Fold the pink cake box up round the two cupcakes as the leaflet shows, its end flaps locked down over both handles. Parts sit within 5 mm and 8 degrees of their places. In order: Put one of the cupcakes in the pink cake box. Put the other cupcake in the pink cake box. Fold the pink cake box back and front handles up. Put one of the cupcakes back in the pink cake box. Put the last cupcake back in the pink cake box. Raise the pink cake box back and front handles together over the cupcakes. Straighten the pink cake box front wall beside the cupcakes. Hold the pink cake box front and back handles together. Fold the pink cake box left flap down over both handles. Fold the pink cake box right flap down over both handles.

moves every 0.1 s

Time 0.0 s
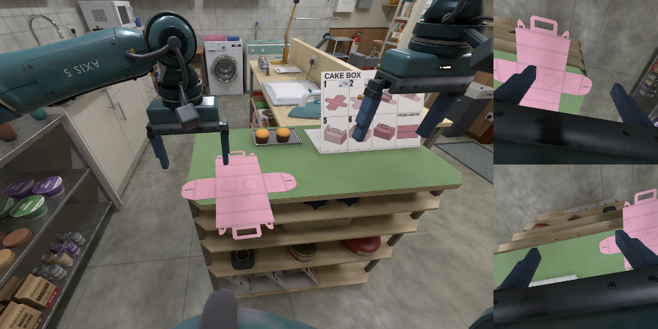C539 R564542328501600498401500489110e611489271 L476563333498600502400499490110e409523299 E494539

hold
hold
R503499500500502500500
R507499501501505501500
R511498502502508502500
R514498502502511503500
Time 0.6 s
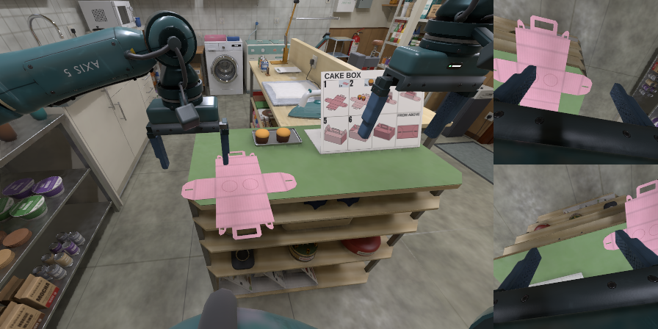C539 R567542328498600500400498498110e613490269 L476563333498600502400499490110e409523299 E494539

R518498502502513504500e510506487
R522498502503516505500e512508484
R524499502503519506500e514512483
R526501501502521507500e516515483
R528503501501522508500e517519483
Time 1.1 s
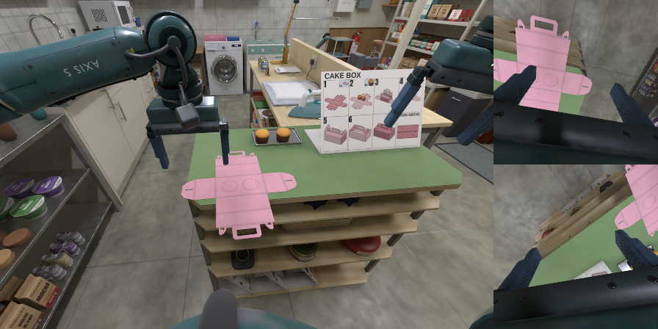C539 R580542329488599507406486532110e621497260 L476563333498600502400499490110e409523299 E494539

R528505501501524509500e517522483
R526509501500525511500e517526484
R523512502499525512500e516529486
R520516503498525513500e515533489
R515519504497524515500
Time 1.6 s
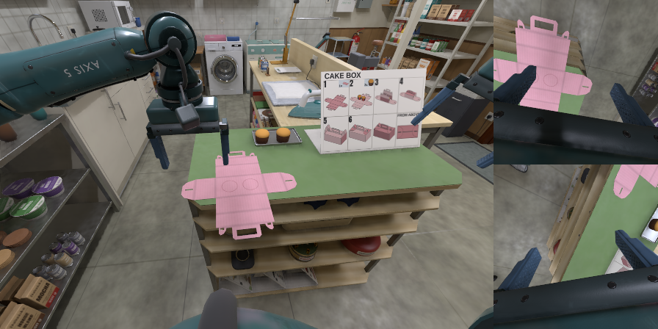C539 R593548330470594515437468571110e630512252 L476564333498600502400499490110e409523299 E494539

R508522506495523515500
R501524509493522516500e508537503
R493525511492520516500e506542510
R485525514491517515500e503541515
R476523517490515514500e500538521
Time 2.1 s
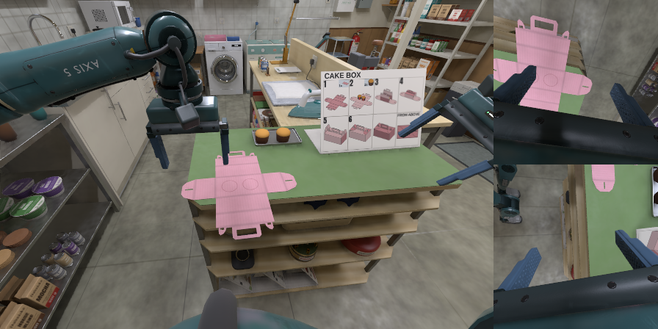C539 R589561336449584517479468592110e634534256 L476563333498600502400499490110e409523299 E494539

R469522519489515513500e495536527
R462520523488514512500e492529530
R455517525487514511500e488523535
R449513527486514509500e484519539
R446511526486514506500e480512542
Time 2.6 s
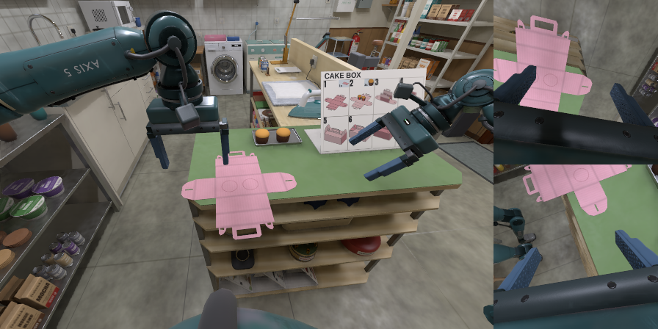C539 R565571350437577512509491599110e628549274 L476563333498600502400498490110e409523299 E494539

R445507524487513503500e478504541
R444503520488512501500e476498540
R444501517490511499500e474492539
R447499515492511497500e474486535
R451497513493511496500e474482531
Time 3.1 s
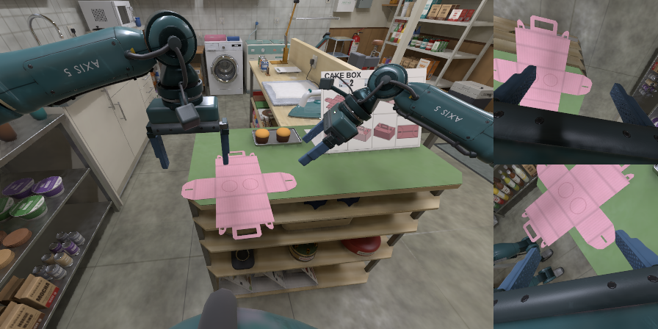C539 R535571360441580510531511595110e614547296 L476563333498600502400498490110e410523299 E494539

R456496510495510495500e473481528
R461496509497510494500e473478525
R466495508499510493500e475475520 Le500501500
R471495507500510493500e477476516
R477495507501509494500e478477513
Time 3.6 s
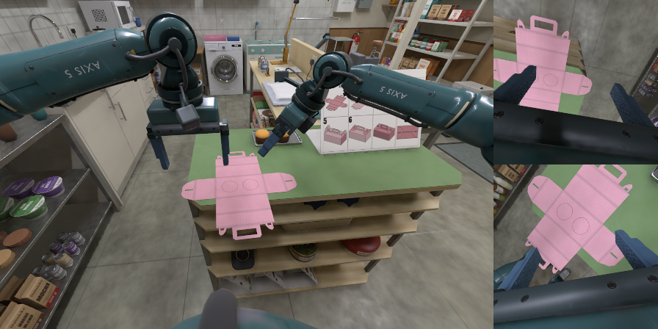C539 R515570364454587517549510587110e600535309 L476564333498600502400498490110e410523299 E494539

R481495506501508495500e480478510
R485495505502508495500e483480507
R488495505503507495500e485482505
R491496504502505497500e489486503
R494497504502504498500e491488502
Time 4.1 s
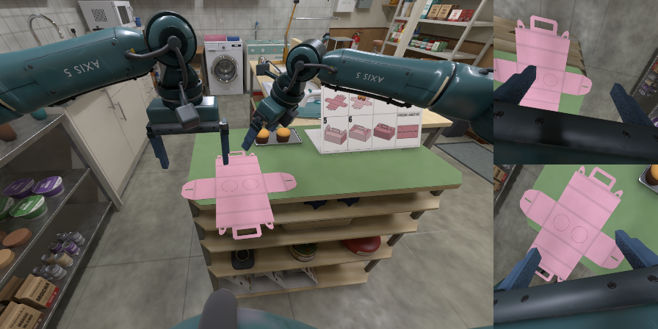C539 R508567367463590525560502580110e591524313 L476563333498600502400499490110e410523299 E494539

R496497503502503498500
R498499501
hold
hold
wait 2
B501498500
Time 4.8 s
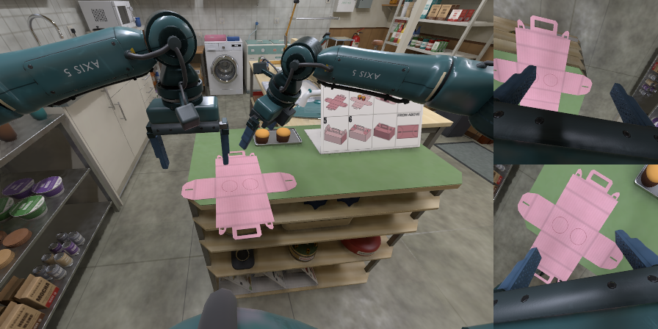C539 R507566368465590527562500579110e589522313 L476563333498600502400499490110e410523299 E494539

B503494501
B507489503
B510485504
B513480505
B516476506
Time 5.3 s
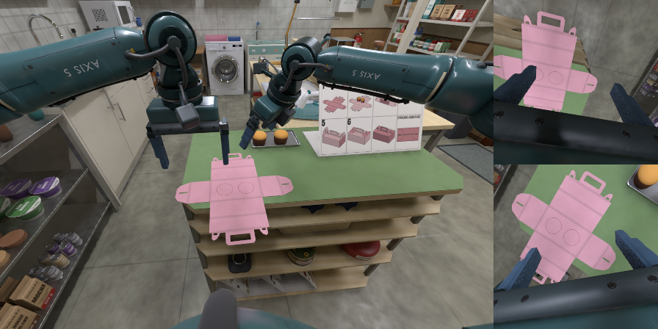C539 R507566368465590527562500579110e589522313 L476563333498600502400499490110e410523299 E494539

B518472508
B519469508
B521467509
B522465509
B523464509
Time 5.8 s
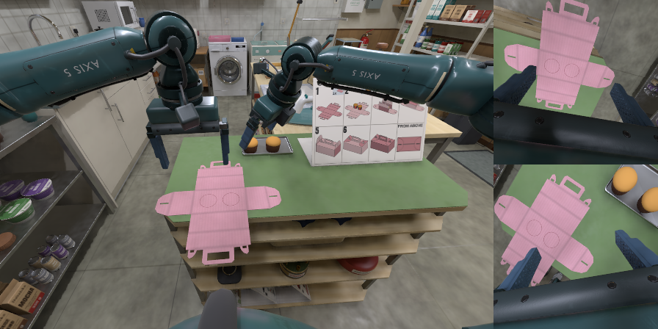C539 R507566368465590527562500579110e589522313 L476563333498600502400499490110e410523299 E494539

B523464509
B523465509
B522466509
B521467509
B519470508
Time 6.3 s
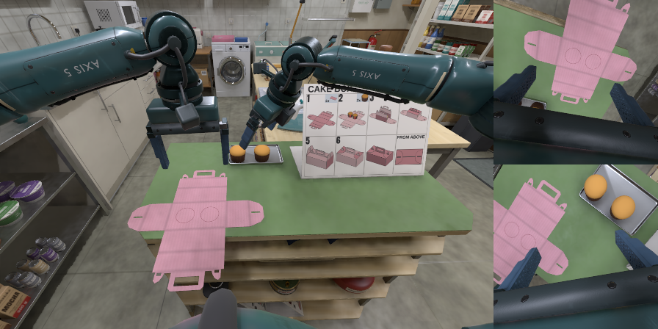C539 R507566368465590527562500579110e589522313 L476563333498600502400499490110e410523299 E494539

B517473507
B515477506
B512481505
B509486503
B506491502
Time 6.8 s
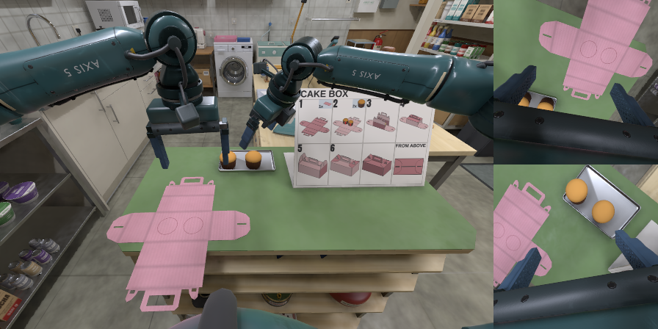C539 R507566368465590527562500579110e589522313 L476563333498600501400498490110e409523299 E494539

B503495501
hold
hold
hold
hold
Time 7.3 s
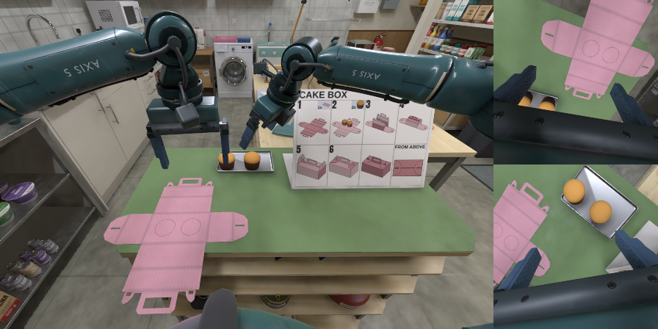C539 R507566368465590527562500579110e589522313 L476563333498600502400499490110e410523299 E494539

hold
R500506507500500500494 L492504503500494500500
R500514515500500500481 L483509507500488500495
R499523525 L477513510500484500500
R498529531500500500482 L475514510500482500496
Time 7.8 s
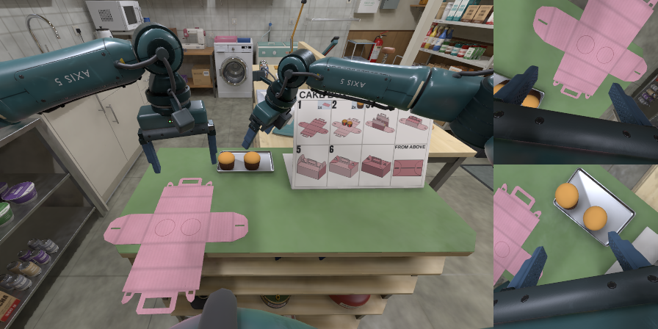C539 R507574376465590527562501579087e586526315 L469568336498600501404498472102e405525297 E494539

R498532533 L474513510500482500500
R499531531500500500490 L474513510500482500500
R499525525 L474514509500481500500
R499516517 L474515509500481500495
R499507509 L475514510500482500500
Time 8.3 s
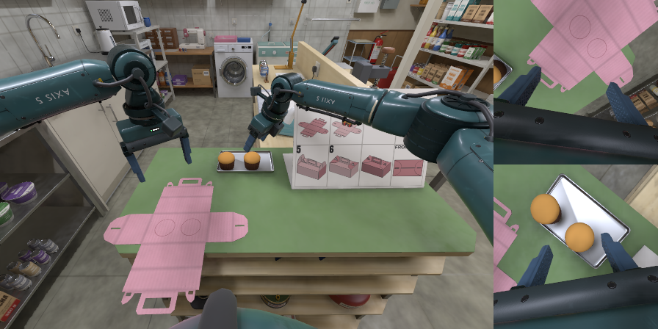C539 R506587389465590526562501579073e575534319 L454575342498600500420499440097e397529293 E494539

R500502503501500500500 L475514510500482500497
L474514510500482500500
L474514510500482500497
L474514510500481500500
L474514510500481501497
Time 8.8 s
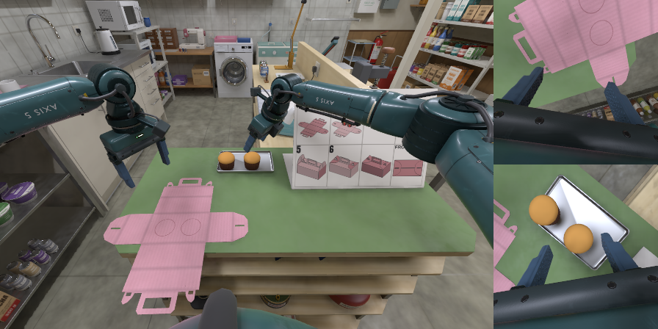C539 R506587389465590527562500579073e575535319 L439583348498600499446498416088e392533289 E494539

L474513510500482501500
L474513510501482500497
L474513509501482500500
L474513509500482500497
L474514509500482500500
